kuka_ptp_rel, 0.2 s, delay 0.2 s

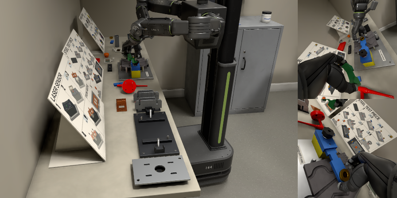R joints 100 46 -114 133 44 -63 82, 435 -92 80, 0 0 -100, 94 34 0, 49, tips 12 9 104, 18 72 106, 3 70 105, -10 70 102, -23 71 92. L joints 110 57 -111 111 111 -47 -19, 485 152 166, -1 0 -100, -42 91 0, 56, tips 13 -7 105, 18 -76 106, 4 -76 104, -11 -73 102, -23 -75 92. Torso joints 681. Base. Camera 705 1520 644, -19 -86 -47, -98 22 0

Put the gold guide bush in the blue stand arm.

R: PTP_REL {A1 1.61, A2 0.40, A3 0.96, A4 0.52, A5 2.53, A6 -0.47, A7 -0.98}
R: GRIP(48.8)
L: GRIP(41.5)
